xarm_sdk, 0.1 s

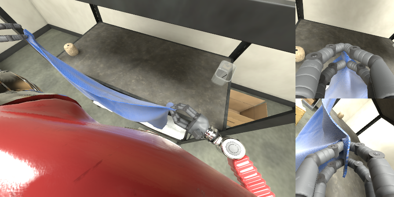R 281 -14 985, 29 95 -10, 65 -12 75, 0, tips 19 -6 147, 18 7 147, -18 8 148, -18 -7 148. L 253 681 1176, 91 -25 -34, -15 -94 30, 0, tips 18 3 146, 18 -6 147, -18 -4 147, -18 12 145. Head 25 63. Camera 76 26 1425, 41 19 -89, 42 -91 0
right.set_servo_cartesian([280.6, -13.5, 985.5, 97.8, -40.5, 157.7])
right.set_gripper_position(0)
right.move_thumb(18.6, -6.0, 147.0)
right.move_index(18.4, 7.2, 147.2)
right.move_middle(-18.4, 8.2, 148.1)
right.move_ring(-18.4, -7.2, 147.8)
left.set_servo_cartesian([252.8, 681.0, 1176.2, 138.3, -63.2, 29.3])
left.set_gripper_position(0)
left.move_thumb(18.4, 3.0, 146.4)
left.move_index(18.4, -5.8, 147.3)
left.move_middle(-18.4, -4.4, 146.8)
left.move_ring(-18.4, 11.8, 144.9)
head.move(24.5, 63.0)

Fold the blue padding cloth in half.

right.set_servo_cartesian([282.4, -24.0, 987.0, 99.4, -36.2, 155.7])
right.move_thumb(18.0, 27.0, 123.8)
right.move_index(18.4, -37.8, 111.7)
right.move_middle(-18.4, -39.5, 110.3)
right.move_ring(-18.4, 39.9, 110.3)
left.set_servo_cartesian([260.1, 684.7, 1133.7, 142.8, -62.3, 26.3])
left.move_thumb(18.4, -27.4, 124.6)
left.move_index(18.4, 38.2, 111.5)
left.move_middle(-18.4, 38.0, 112.3)
left.move_ring(-18.4, -28.8, 118.0)
head.move(24.6, 63.0)
